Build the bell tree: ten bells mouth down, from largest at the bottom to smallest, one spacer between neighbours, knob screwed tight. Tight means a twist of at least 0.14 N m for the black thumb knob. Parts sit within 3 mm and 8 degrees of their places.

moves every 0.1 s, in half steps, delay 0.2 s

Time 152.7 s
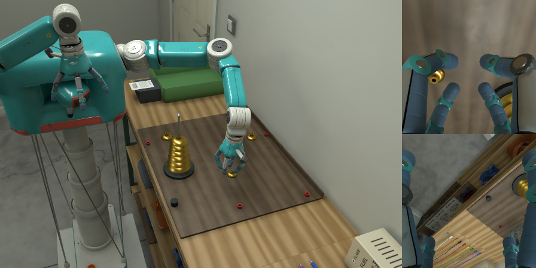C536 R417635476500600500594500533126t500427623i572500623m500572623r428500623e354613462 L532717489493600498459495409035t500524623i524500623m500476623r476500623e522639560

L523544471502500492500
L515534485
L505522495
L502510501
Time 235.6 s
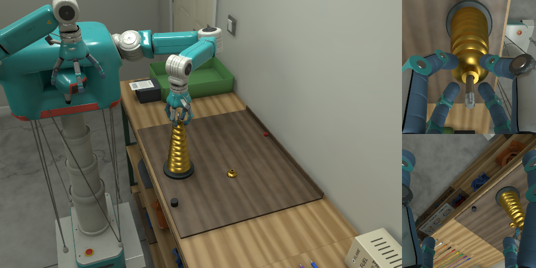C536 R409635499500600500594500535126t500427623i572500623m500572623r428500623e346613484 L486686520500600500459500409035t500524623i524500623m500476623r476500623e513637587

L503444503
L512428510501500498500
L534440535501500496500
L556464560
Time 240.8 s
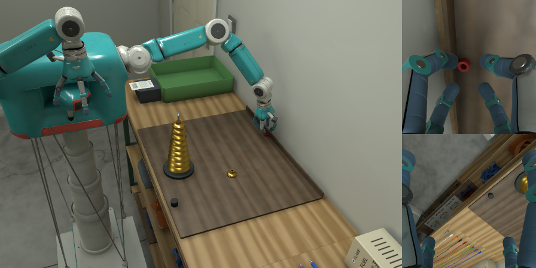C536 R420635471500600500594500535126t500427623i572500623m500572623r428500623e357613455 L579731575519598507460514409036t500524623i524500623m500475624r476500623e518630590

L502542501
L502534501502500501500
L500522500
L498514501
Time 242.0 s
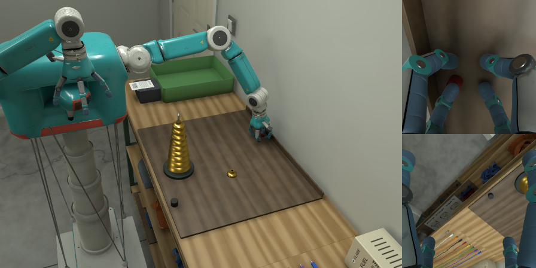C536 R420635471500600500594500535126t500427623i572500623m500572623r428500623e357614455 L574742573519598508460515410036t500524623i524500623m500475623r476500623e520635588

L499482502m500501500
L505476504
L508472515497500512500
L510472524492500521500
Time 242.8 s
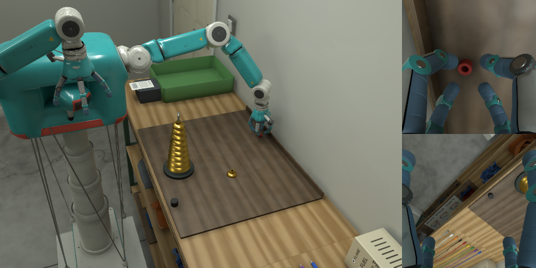C536 R420635471500600500594500535126t500427623i572500623m500572623r428500623e357613455 L574736577507600503459506409035t500524623i524500623m500476623r476500623e519633589

hold
L498498501
L499502502
L499516504
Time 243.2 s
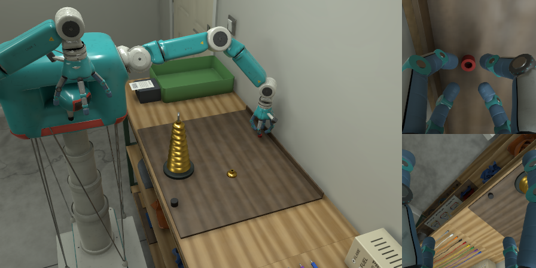C536 R420635471500600500594500535126t500427623i572500623m500572623r428500623e357614455 L575736578499600500459500409035t500524623i524500623m500476623r476500623e520636588

L497530503
L499528504
L499518502
L500506500499500498500
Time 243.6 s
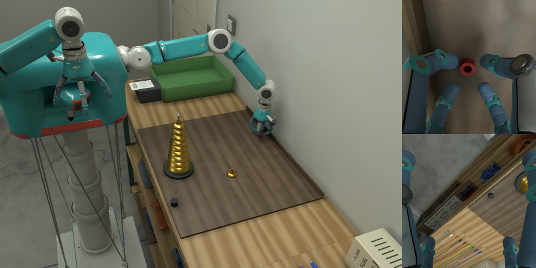C536 R420635471500600500594500535126t500427623i572500623m500572623r428500623e357614455 L574740578499600500459500409035t500524623i524500623m500476623r476500623e520638587

hold
L499496502500500500500
hold
hold
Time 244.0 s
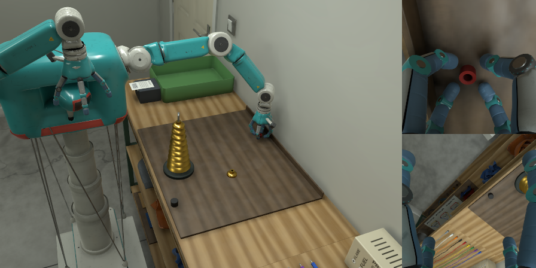C536 R420635471500600500594500535126t500427623i572500623m500572623r428500623e357614455 L574742578500600500459500409035t500524623i524500623m500476623r476500623e521640587

Lt500496500i496500500m500505500r504500500
L500498500t500495500i495500500r505500500
Li495500500m500506500r505500500
Lt500495500i495500500m500506500r505500500
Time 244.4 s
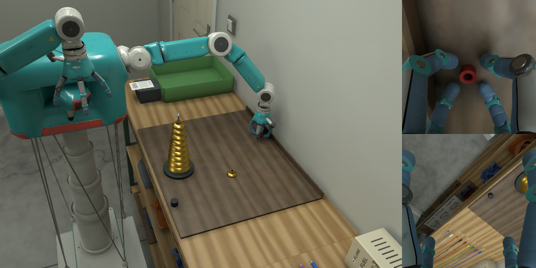C536 R420635471500600500594500535126t500427623i572500623m500572623r428500623e357614455 L574742578500600500459500409034t500524623i524500623m500476623r476500623e521640587

L499498502t500495500i495500500m500506500r505500500
Lt500495500i495500500m500506500r505500500
L499498502t500495500i495500500m500506500r505500500
Lt500495500i495500500m500506500r506500500
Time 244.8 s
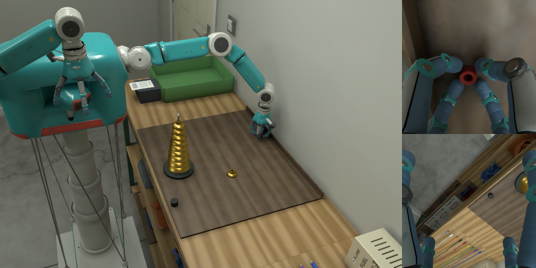C536 R420635471500600500594500535126t500427623i572500623m500572623r428500623e357614455 L574743578500600500459500409020t500517623i518500623m500483624r482500623e521641587

Lt500501500i499500500m500501499r506500500
Lt500497498i496500498m500505497r503500498
L500498500t500493496i491500495m500510494r507500495
L500492500t500492496i488500494m500512494r509500494
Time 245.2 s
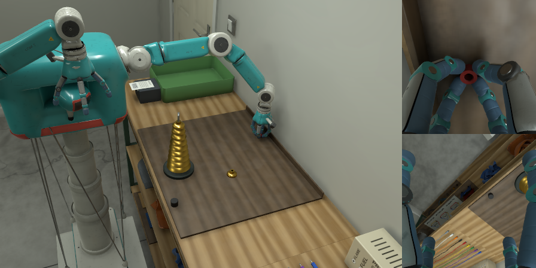C536 R420635471500600500594500535126t500427623i572500623m500572623r428500623e357614455 L574742579500600500459500409015t500515624i515500624m500486625r487500624e521640587

L499480502i489500495m500511495
L496466499
L488448490t500493497m500511495
L476432481r509500496
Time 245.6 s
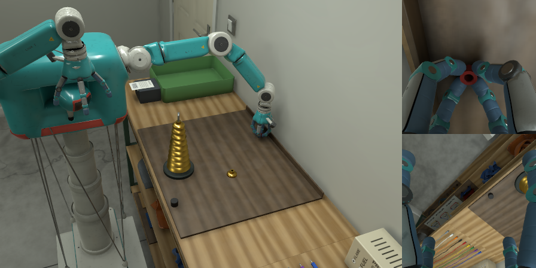C536 R420635471500600500594500535126t500427623i572500623m500572623r428500623e357614455 L574741579500600500458500409013t500514623i514500623m500487623r488500623e521639587

L457428467i489500495
L440432456t500492496m500512494
L431436449i489500494r510500495
L432436447i488500494m500513494r511500495
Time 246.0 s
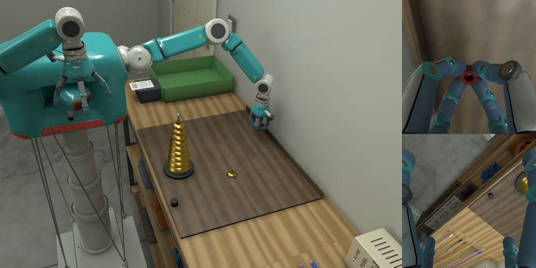C536 R420635471500600500594500535126t500427623i572500623m500572623r428500623e357614455 L569729574500600500458500409013t500513623i514500623m500487623r487500623e517628591

L432438447m500513493r511500494
L432440447t500491496i487500494m500514493r512500494e471464521
L434440448
L436440448i486500493
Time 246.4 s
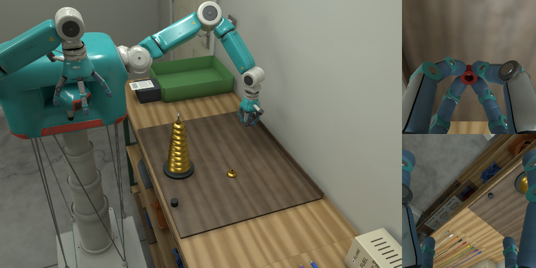C536 R420635471500600500594500535126t500427623i572500623m500572623r428500623e357614455 L555716563501600500458500409012t500513623i513500623m500488623r488500623e510615596

L436442447
L436444447t500491495
L434444446
L434440448
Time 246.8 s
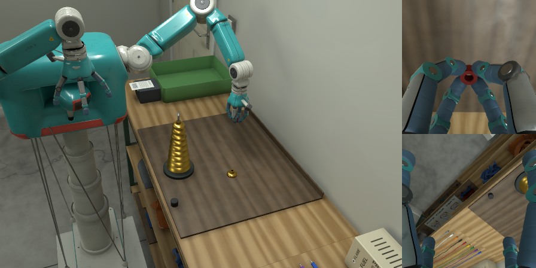C536 R420635471500600500594500535126t500427623i572500623m500572623r428500623e357613455 L540703551501600500459500409012t500513623i513500623m500488623r488500623e504609599

L433440450
L434440448
L434440448
L432440447
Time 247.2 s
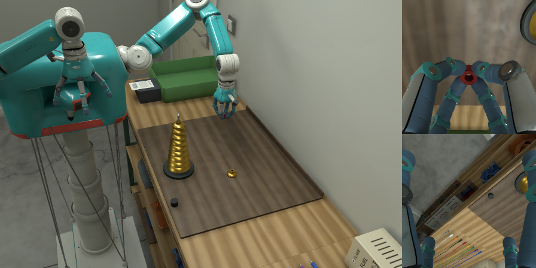C536 R420635471500600500594500535126t500427623i572500623m500572623r428500623e357613455 L526691539501600500459500409012t500513623i513500623m500488623r488500623e501606600

L428442446
L428446444
L428454444
L428462444
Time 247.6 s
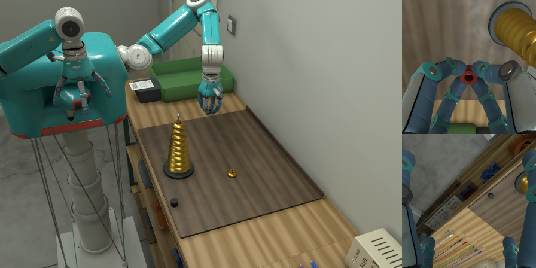C536 R420635471500600500594500535126t500427623i572500623m500572623r428500623e357613455 L511679528501600500459500409012t500513623i513500623m500488623r488500623e504608598

L435472450
L446480458e552578419
L455488467e533556426
L466492474
